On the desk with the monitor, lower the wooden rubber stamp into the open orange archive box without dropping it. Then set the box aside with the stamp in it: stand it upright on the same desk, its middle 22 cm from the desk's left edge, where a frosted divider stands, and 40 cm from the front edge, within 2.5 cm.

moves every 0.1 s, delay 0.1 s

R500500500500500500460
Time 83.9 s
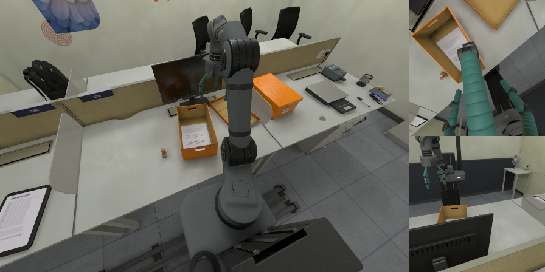C554 R511626410499600500593501537128e523550353

R494503498500500500460
R483508494500501500460
R471514489500501500460
R462519485500502500460
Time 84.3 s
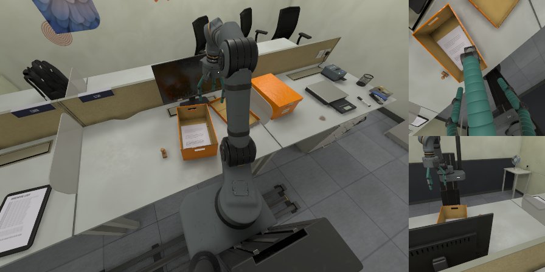C554 R507628408499600500593501536111e521550352

R458522484500502500460
R456522484500502500464
R457521484501502500500
R457522483501502500500
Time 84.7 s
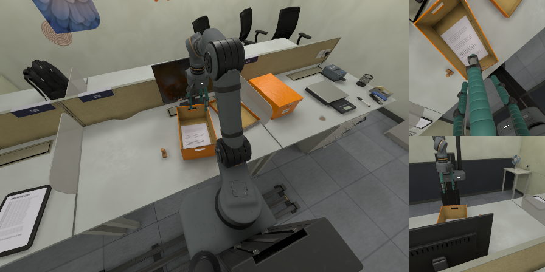C554 R486639400500600500594500533071e509549349

R457522483500502500500
R457522483500502501500
R457522484500502501500
R457522484500502500500
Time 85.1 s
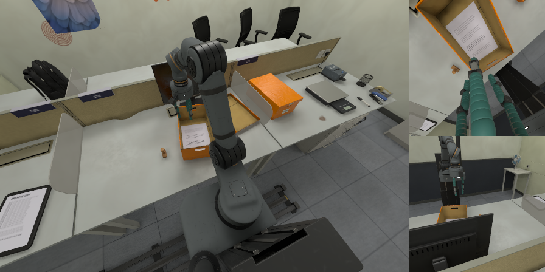C554 R470648394500600500595500530062e500551348

R458524484500502500500
R459527484501502501500
R462531485501502501500
R465533486500502501500
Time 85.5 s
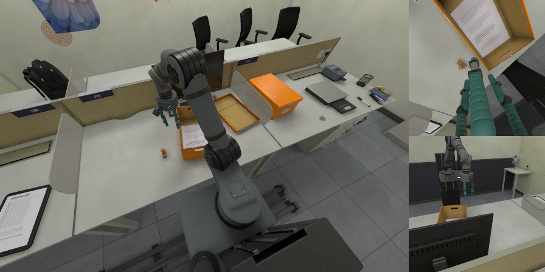C554 R452659387500600500596500527062e487555349

R467535487500502501500
R469538488501502501500
R472541489501502501500
R474542491500502501500
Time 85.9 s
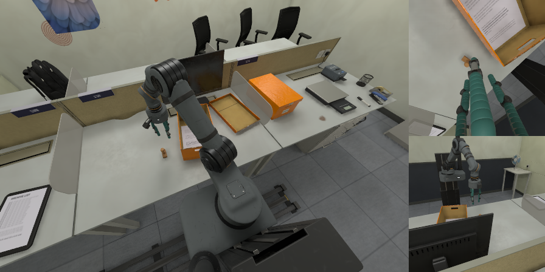C554 R438675381500600500597500523062e473563350

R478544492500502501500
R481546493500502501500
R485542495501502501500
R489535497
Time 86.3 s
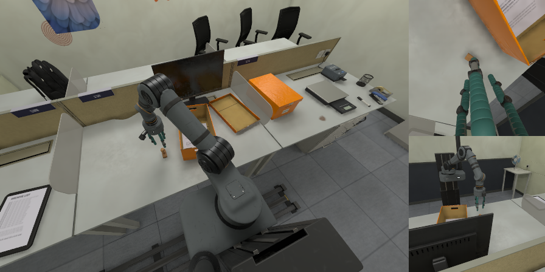C554 R429694377501600499598500520062e461576352

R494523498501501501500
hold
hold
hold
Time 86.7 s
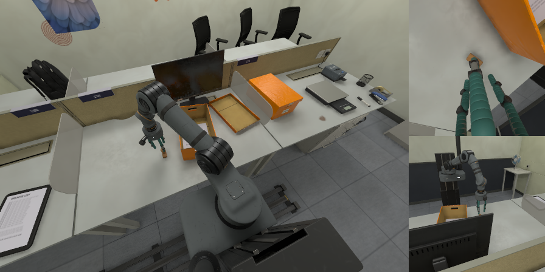C554 R427702377500600500598500519062e456584353

hold
hold
R490503507
R481506514
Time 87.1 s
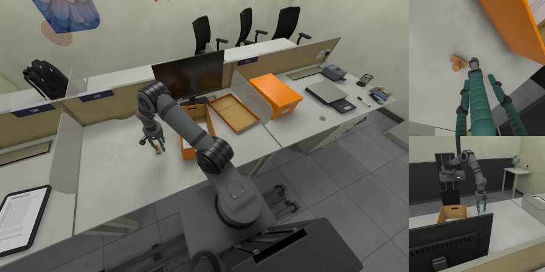C554 R426702377500600500598500519062e456583353

R479507515
R482506513
R489503508
R496501503500500500500
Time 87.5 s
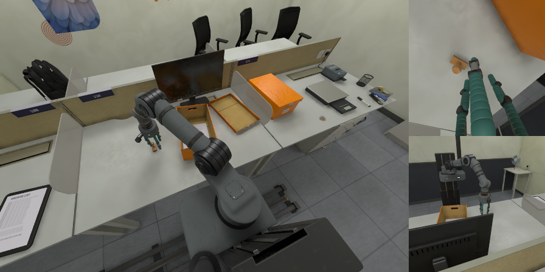C554 R418705383500600500598500519062e452593355

hold
R500500500
R498500501
R488499507
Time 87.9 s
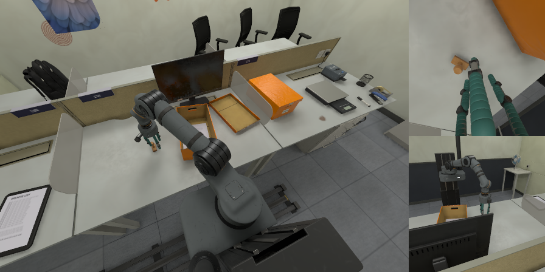C554 R418705383500600500598500519062e452593355

R477500514
R472507517501500500500
R474514515501500501492
R484521509
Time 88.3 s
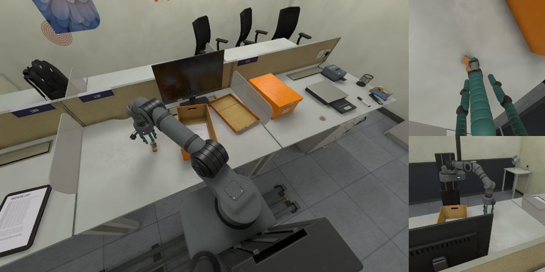C554 R408707388500600500598500519062e448603355

R494527504
R499528502
R499524502
R499514501501500500500
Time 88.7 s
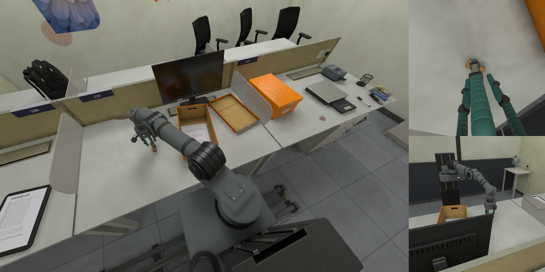C554 R406717390500600500598500519054e447621354

R499505500
hold
hold
R500500503500500500486
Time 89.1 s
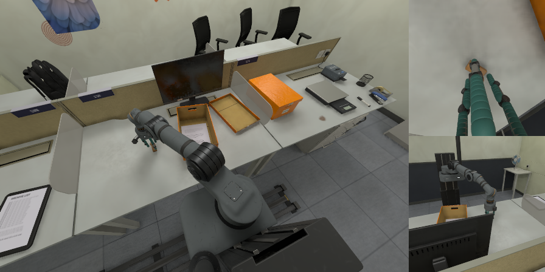C554 R405720390500600500598500519054e447626353

R501500504
R501500502500500500463
hold
hold
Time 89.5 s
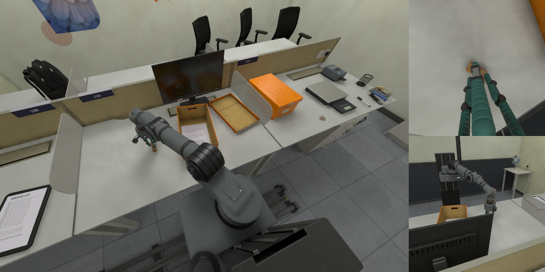C554 R405720391500600500598500519034e447628353

hold
hold
hold
hold
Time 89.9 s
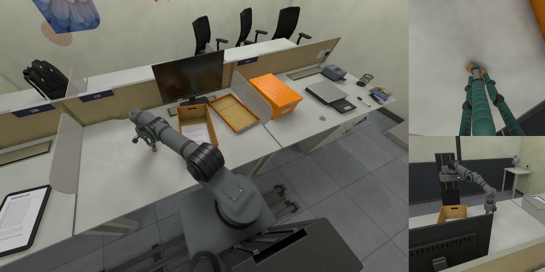C554 R405720391500600500598500519031e447628353

hold
hold
hold
R500485501
R500469501
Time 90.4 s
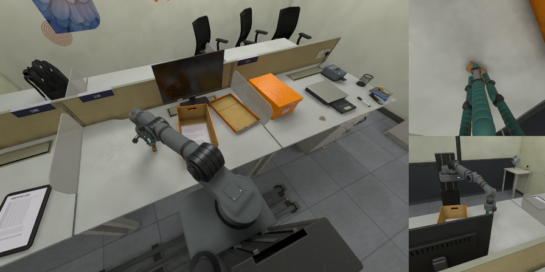C554 R405720391500600500598500519030e447628353

R500455500
R501449499
R501445499
R503446499
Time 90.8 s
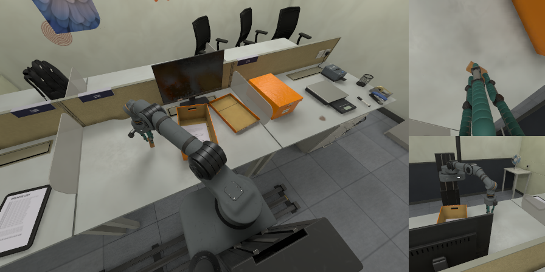C554 R405702392499600501598501519030e447607355

R511448500
R520451502
R532459505
R542470506
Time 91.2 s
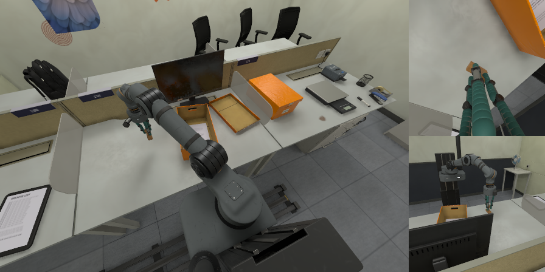C554 R410680392499600501598501519030e452588354

R550483507
R553493507
R554500507
R553502507
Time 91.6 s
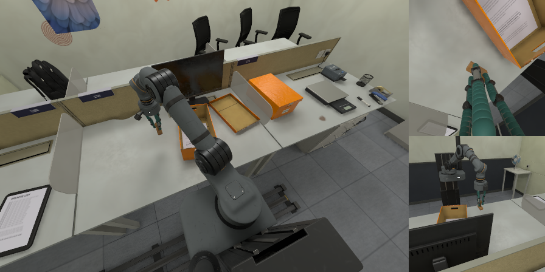C554 R430671395499600501598501519030e466572356

R554503508
R554503508
R554503507
R553503507
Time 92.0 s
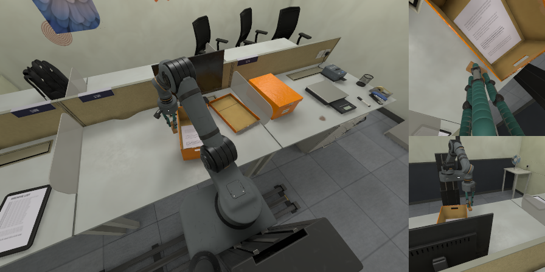C554 R453673398499600501598500519030e481565359

R552503507499500499500
R549503506
R538502505
R525502504
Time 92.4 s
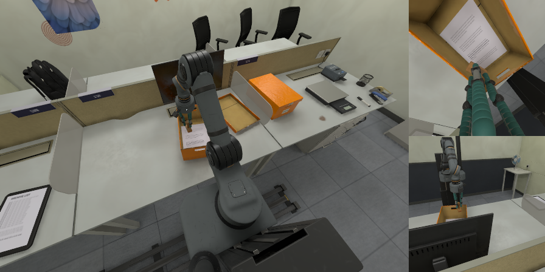C554 R478674402500600500598500519030e497561362

R512501502
hold
hold
hold
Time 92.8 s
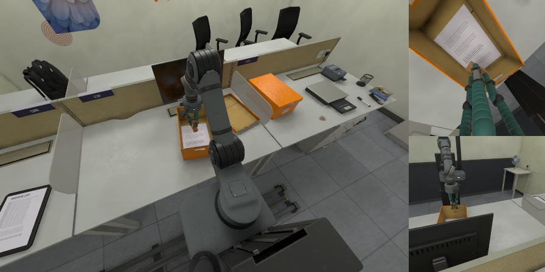C554 R482675402500600500598500519030e499561363

R500514500
R500529500
R499542499
R499547499500500501500
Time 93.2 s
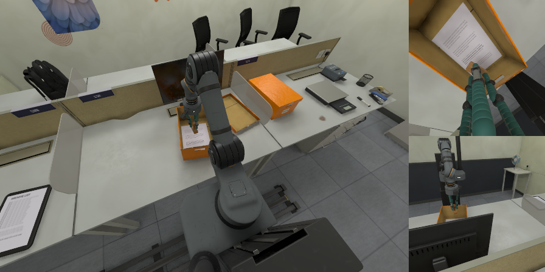C554 R482683403500600500598500519030e496567368

R500549499
R500549500
R500547500
R500542500
